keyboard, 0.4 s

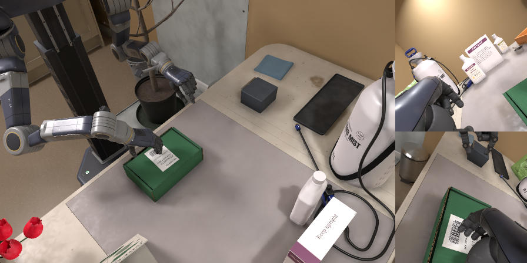R -240 856 640, -10 99 -2, 86 10 50, 60, tips 15 9 125, 21 84 126, 4 85 126, -12 84 122, -27 87 109. L -81 793 822, 38 85 -37, -61 53 59, 20, tips 15 -22 124, 15 -72 125, 6 -43 74, -10 -41 66, -21 -39 60. Base. Camera 1719, -5 76 64, 100 6 0

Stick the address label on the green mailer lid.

R> a45 r40 s20 i1 e10 l6 x1 middle 0 -1 -1 L> z50 thumb 0 24 -1 index 0 -24 -1
